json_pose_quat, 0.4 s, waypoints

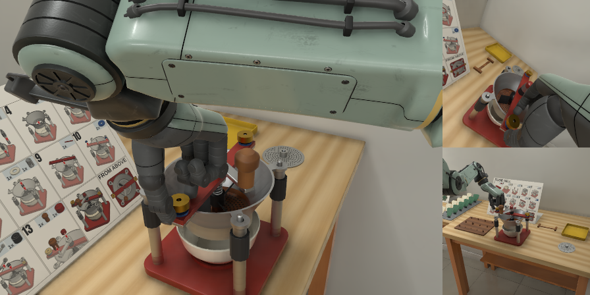R 667 170 187, 0 0 -100, 17 -99 0, 18, tips 19 30 149, 20 83 150, 8 52 89, -13 48 80. Base. Camera 387 444 482, 53 -68 -50, -80 -61 -2
{"arm": {"position": [0.667, 0.170, 0.187], "rotation": [0.002, 0.997, 0.083, 0.002], "gripper": 0.018, "thumb": [0.019, 0.030, 0.149], "index": [0.020, 0.083, 0.150], "middle": [0.008, 0.052, 0.089], "ring": [-0.013, 0.048, 0.080]}, "base": [0.000, 0.000, 0.000]}

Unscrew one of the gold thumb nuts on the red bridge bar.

{"arm": {"rotation": [-0.002, 0.996, 0.089, 0.001], "gripper": 0.010, "thumb": [0.020, 0.037, 0.149], "index": [0.020, 0.079, 0.150], "middle": [0.008, 0.052, 0.090]}}
